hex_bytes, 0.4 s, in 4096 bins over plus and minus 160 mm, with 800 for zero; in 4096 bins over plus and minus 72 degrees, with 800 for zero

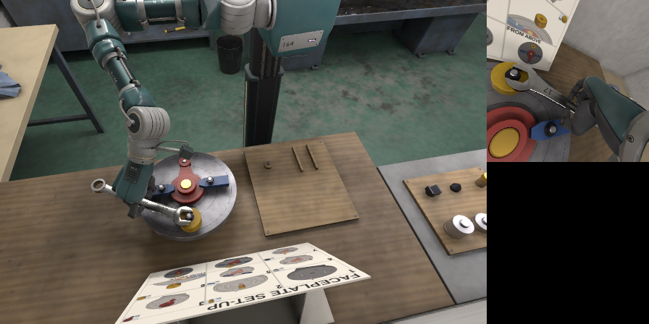R -235 642 321, -7 100 3, -36 0 -93, 7, tips 18 32 106, 18 64 108, 6 45 63, -10 43 56, -22 42 51. Base. Camera 734, 2 82 58, 100 -2 0

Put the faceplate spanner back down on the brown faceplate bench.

7C08237E87F98397FBFFF800800800800800800800800800800800800800800800800800800
